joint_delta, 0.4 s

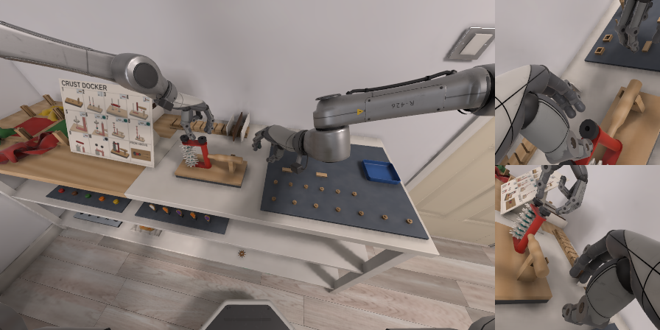R joints 94 64 -94 125 -151 32 -100, 577 -52 134, 31 28 -91, 66 62 42, 40, tips 14 23 134, 26 79 135, 7 79 136, -11 43 71. L joints 117 67 -126 102 -55 24 171, 618 157 186, 0 0 -100, -73 69 0, 40, tips 14 -23 134, 26 -79 136, 7 -79 135, -11 -44 71. Torso joints 631. Base. Head 0 46. Camera 136 0 531, 70 0 -72, 0 -100 0

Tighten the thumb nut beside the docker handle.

R500500500500500500500501t500499500r500500500 L470506528492516513449499t500500500i500501500m500501500r500500500 B500500500 E500500
